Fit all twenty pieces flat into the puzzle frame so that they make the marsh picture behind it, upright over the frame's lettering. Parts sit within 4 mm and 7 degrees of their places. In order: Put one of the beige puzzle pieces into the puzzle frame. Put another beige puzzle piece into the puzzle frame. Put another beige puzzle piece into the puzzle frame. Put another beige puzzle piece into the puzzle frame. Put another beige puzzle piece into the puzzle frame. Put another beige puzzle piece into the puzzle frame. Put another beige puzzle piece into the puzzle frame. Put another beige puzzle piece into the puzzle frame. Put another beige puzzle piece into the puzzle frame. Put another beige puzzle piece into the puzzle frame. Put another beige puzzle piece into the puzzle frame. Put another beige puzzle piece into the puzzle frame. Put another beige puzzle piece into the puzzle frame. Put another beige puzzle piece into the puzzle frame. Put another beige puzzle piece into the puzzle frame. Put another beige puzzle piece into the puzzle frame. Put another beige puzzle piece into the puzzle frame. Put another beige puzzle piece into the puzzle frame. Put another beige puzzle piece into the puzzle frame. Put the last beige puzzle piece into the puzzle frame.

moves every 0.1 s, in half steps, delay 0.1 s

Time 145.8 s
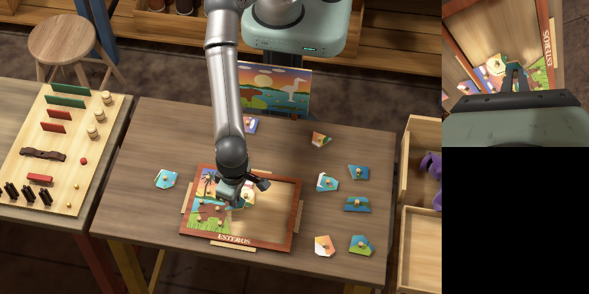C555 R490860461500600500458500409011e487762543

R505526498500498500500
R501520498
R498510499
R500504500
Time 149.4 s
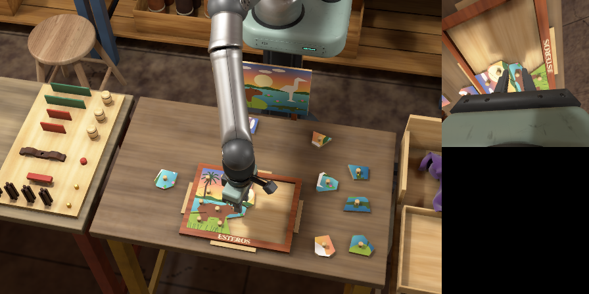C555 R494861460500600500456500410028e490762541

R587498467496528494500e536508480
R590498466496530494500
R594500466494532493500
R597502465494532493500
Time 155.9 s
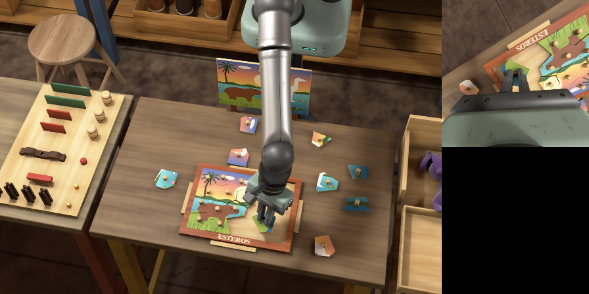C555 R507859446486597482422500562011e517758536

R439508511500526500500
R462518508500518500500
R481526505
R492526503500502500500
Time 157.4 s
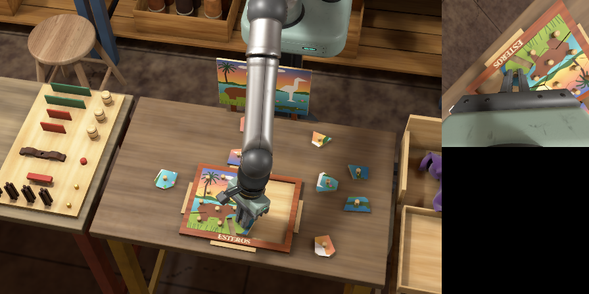C555 R495865448483597485434500575011e513761535

R501506503
R501508503
R499510502
R498508499
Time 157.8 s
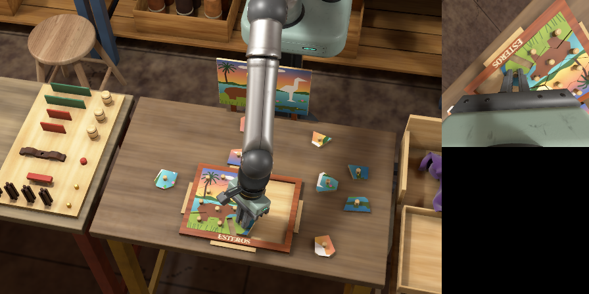C555 R495867448483597485434500575011e513762535

R496504500
R493502501
R491500501
R491500501
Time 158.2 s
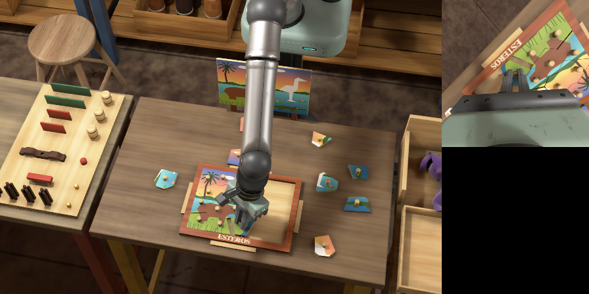C555 R494868448483597485434500575011e513762534

R492498503
R493498501
R494500500
hold
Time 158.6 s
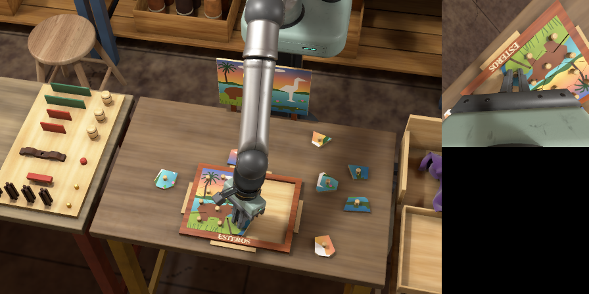C555 R492868449483597485434500575011e512762535

hold
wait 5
R500500500501500503517
hold
R500500500500500500500
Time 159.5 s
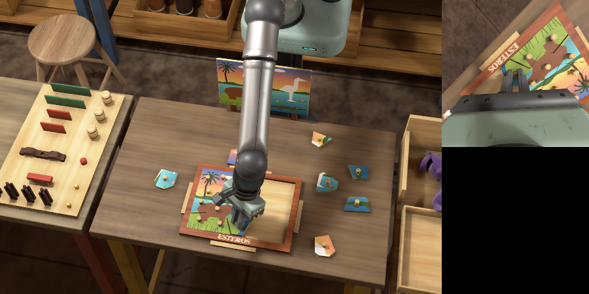C555 R492868449483597485434500575016e512763534

hold
hold
R500500500
hold
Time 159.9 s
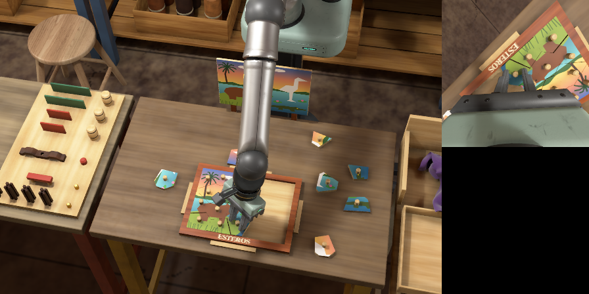C555 R492868449483597485434500575028e512763534

hold
R500498500
R500494500
R499482502
R500470504
R502466516503498497500
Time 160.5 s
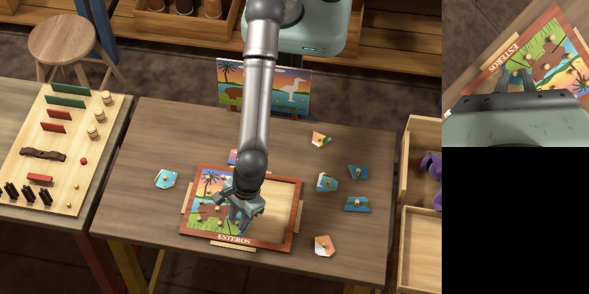C555 R492866449483597485434500575028e512761535

R504470532506496492500e478464521
R507480557510492487500e466458529
R511492578515488485500e464458535
R515502593518486482500
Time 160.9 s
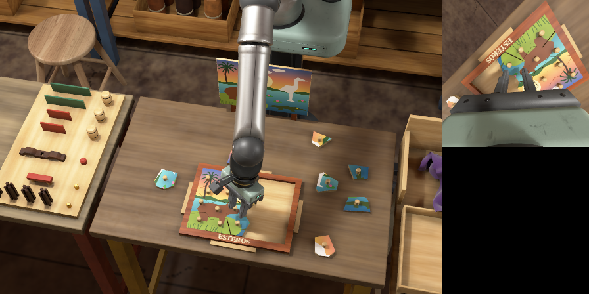C555 R492860454487598487432500574028e508753540

R516504602521486481500
R515504604522486479500
R516506602522486479500
R514506601523486481500
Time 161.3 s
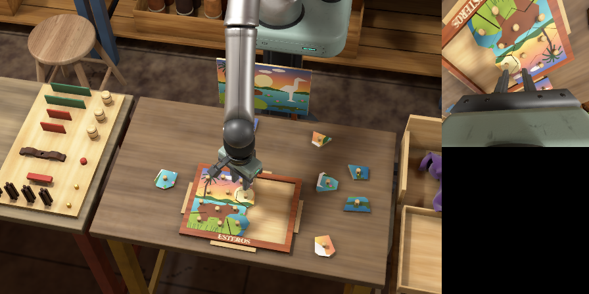C555 R496860478502600503424500565028e500745548

R516506602525484482500
R514502601525484482500
R510498600525486482500
R511498602524486484500
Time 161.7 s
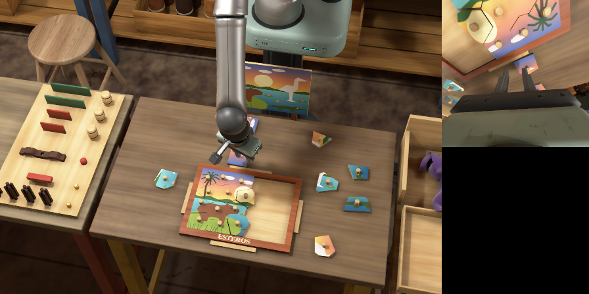C555 R499861500514597521417500556028e494741553

R511502602526486485500
R510502600526486485500e477496514
R509502593523486486500e478500510
R507508570519490491500e488504504
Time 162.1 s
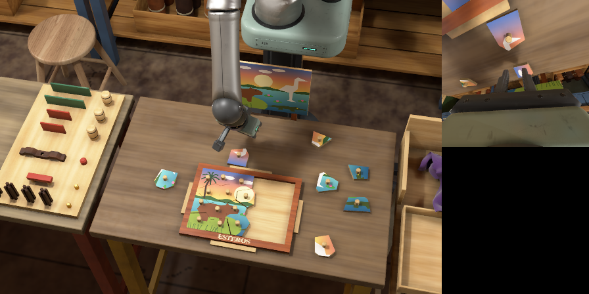C555 R500861520521590537412500548028e490739558

R505514545513494495500
R501516524508496497500
R498514510
R499510502
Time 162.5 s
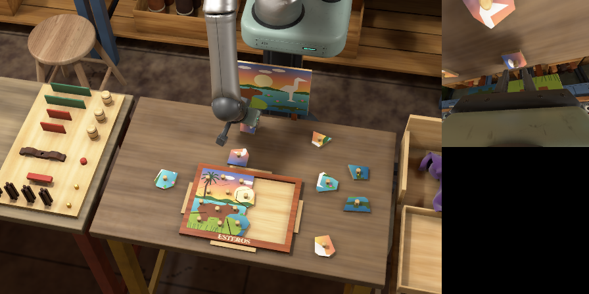C555 R501863534523584550409500542028e488740558

hold
hold
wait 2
R500504500
R499508502
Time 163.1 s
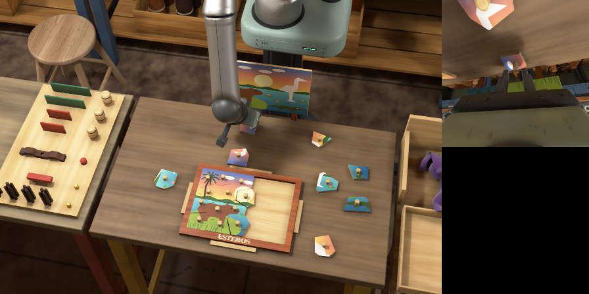C555 R501864534523583550409500541028e487741557

R499514502
R501518503
R502520501
R502518501
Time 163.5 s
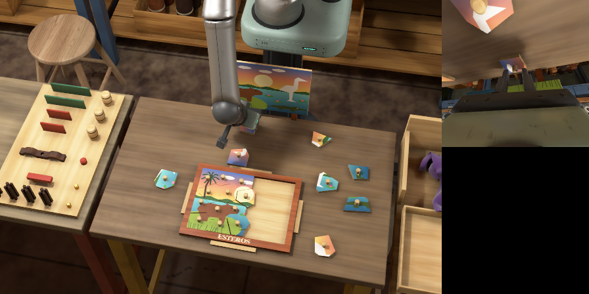C555 R501867535523583550409500541028e487743556

R500510500
hold
R498506499
hold
hold
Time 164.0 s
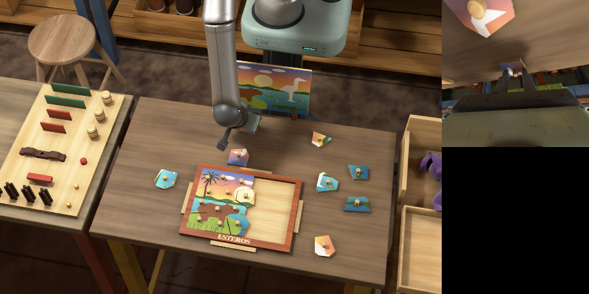C555 R501869535523583550409500541028e486744555

R500506500500500500496
hold
R500506500499500502496
hold
R499506502498500499496
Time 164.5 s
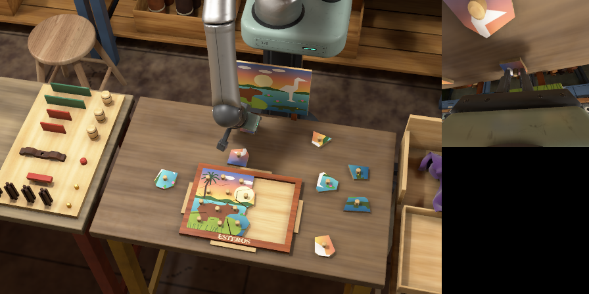C555 R501869535523583551409500541021e487744554

hold
R497506501500500500496
hold
R500506500499500502497
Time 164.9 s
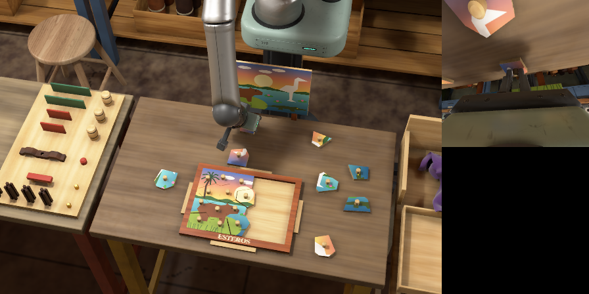C555 R501869535523583550409501541013e486744555

hold
R500506500500500500497
hold
hold
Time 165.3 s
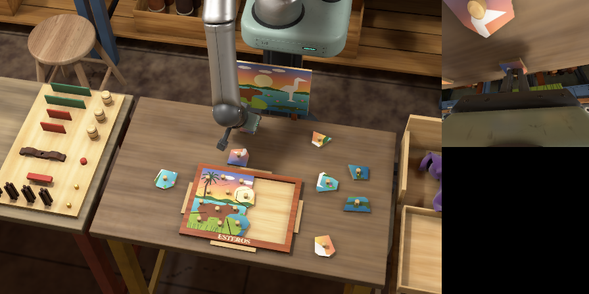C555 R501869535523583550409500541011e486744555

hold
R498502499
R499498497
R496486494
R496470490
R497460486
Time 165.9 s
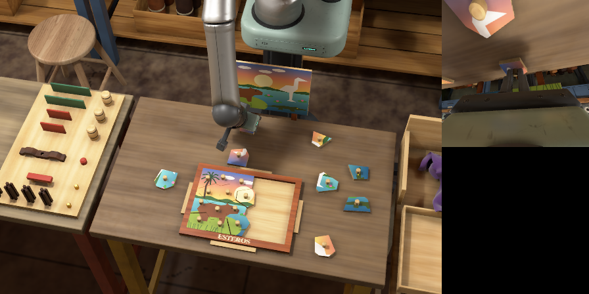C555 R501868534523583550409500541011e487743555

R499458482500496500500
R500464478500488500500
R503476473500480500500
R505488467500472500500
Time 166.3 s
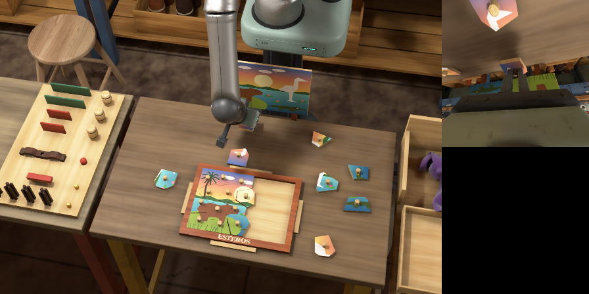C555 R500860531522583551408500539011e489739557

R508496464500466500500
R507498462500464500500
R506500459502462501500
R504500458502462501500
